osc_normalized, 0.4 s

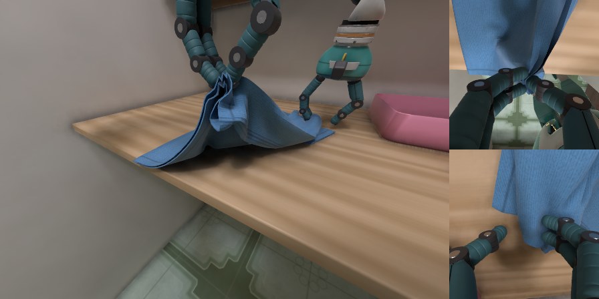R 548 -265 829, 16 -4 -99, 58 81 6, 43, tips 0 -30 145, 12 30 147, -12 30 147. L 374 -12 938, 0 0 -100, -58 -81 0, 0, tips 0 11 145, 12 -3 146, -12 -3 146. Base. Head -3 30. Camera 188 -5 947, 86 -4 -50, -5 -100 0

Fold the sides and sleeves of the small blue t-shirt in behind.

[-0.007, 0.005, -0.065, 0.000, 0.000, 0.000, 0.27, 0.000, 0.000, 0.000, 0.000, 0.000, 0.000, 0.000, 0.000, 0.000, 0.000, 0.000, 0.000, 0.000, 0.000, 0.000, 1.00, 0.000, 0.000, 0.000, 0.000, 0.000, 0.000, 0.000, 0.000, 0.000, 0.000, 0.000, 0.000, 0.000, 0.000]
